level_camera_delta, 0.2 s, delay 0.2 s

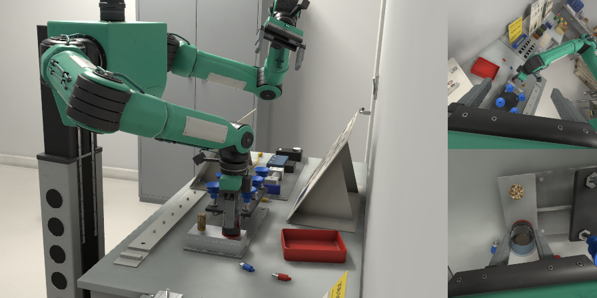R 33 490 1165, 0 100 0, 21 0 98, 42. L 152 111 1402, -16 60 -78, -93 -37 -9, 110. Base. Camera 575, 1 26 97, 100 -3 0

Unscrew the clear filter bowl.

R500501500501421500490 L501500500
